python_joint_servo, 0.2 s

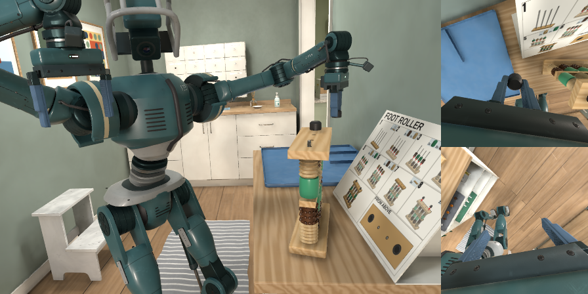R joints 16 120 20 122 -45 102 -142, 259 -326 345, 0 0 -100, 0 -100 0, 110. L joints 110 58 -91 84 -81 107 35, 484 366 262, 0 0 -100, 13 -99 0, 28. Torso joints 404. Base. Camera 841 -560 408, -66 71 -25, 74 67 -7
right.servo_j([0.288, 2.087, 0.346, 2.137, -0.781, 1.782, -2.471])
right.gripper.move(0.110)
left.servo_j([1.920, 1.009, -1.592, 1.471, -1.411, 1.863, 0.611])
left.gripper.move(0.028)
torso.move(0.404)
base.move(0.000, 0.000, 0.000)

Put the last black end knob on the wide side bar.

right.servo_j([0.290, 2.080, 0.339, 2.146, -0.788, 1.778, -2.467])
left.servo_j([1.942, 0.913, -1.590, 1.471, -1.361, 1.862, 0.881])
left.gripper.move(0.000)
torso.move(0.407)
